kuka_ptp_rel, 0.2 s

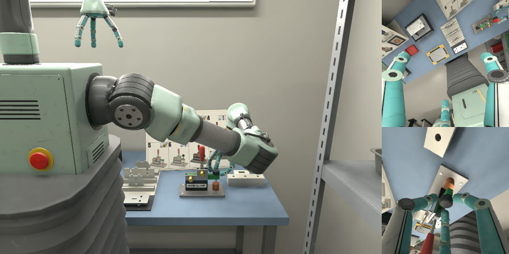R joints 24 59 -14 88 123 -123 -125, 428 -448 101, 0 33 -94, -100 5 2, 35, tips 0 -25 146, 22 13 146, -23 13 146. L joints 141 1 -108 57 -88 133 -84, 453 -11 584, 0 0 -100, 0 -100 0, 142, tips 0 82 147, 71 -41 147, -71 -41 147. Torso joints 475. Base. Camera -512 -348 554, 96 0 -28, 0 -100 0

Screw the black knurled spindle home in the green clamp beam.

R: PTP_REL {A1 -0.58, A2 -2.89, A3 4.03, A4 0.27, A5 0.49, A6 -6.54, A7 -19.62}
R: GRIP(35.1)
L: PTP_REL {A1 -0.02, A2 0.03, A3 0.04, A4 0.07, A5 0.01, A6 -0.06, A7 0.09}
